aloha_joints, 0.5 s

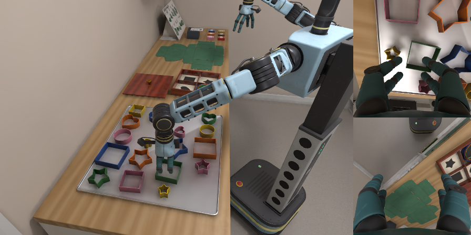R joints 96 30 -68 72 -93 115 133, 540 -179 1161, 0 0 -100, 0 100 0, 112, tips 19 -66 131, 19 66 131, -19 66 131, -19 -66 131. L joints 49 118 -89 68 -56 66 -99, 131 741 950, 0 -1 -100, 74 -67 1, 38, tips 19 27 131, 19 -27 131, -19 -28 131, -19 27 131. Torso joints 728. Base. Camera -300 1040 1589, 61 -49 -63, -63 -77 0
[0.850, 2.051, -1.553, 1.183, -0.983, 1.150, -1.729, 0.34, 0.019, 0.027, 0.131, 0.019, -0.027, 0.131, -0.019, -0.028, 0.131, -0.019, 0.027, 0.131, 1.674, 0.517, -1.183, 1.265, -1.618, 2.015, 2.327, 1.00, 0.019, -0.066, 0.131, 0.019, 0.066, 0.131, -0.019, 0.066, 0.131, -0.019, -0.066, 0.131, 0.728, 0.000, 0.000, 0.000]

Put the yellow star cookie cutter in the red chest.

[0.969, 1.857, -1.835, 0.764, -0.791, 1.162, -1.942, 0.34, 0.019, 0.027, 0.131, 0.019, -0.028, 0.131, -0.019, -0.028, 0.131, -0.019, 0.028, 0.131, 1.674, 0.518, -1.183, 1.265, -1.618, 2.015, 2.326, 1.00, 0.019, -0.066, 0.131, 0.019, 0.066, 0.131, -0.019, 0.066, 0.131, -0.019, -0.066, 0.131, 0.728, 0.000, 0.000, 0.000]
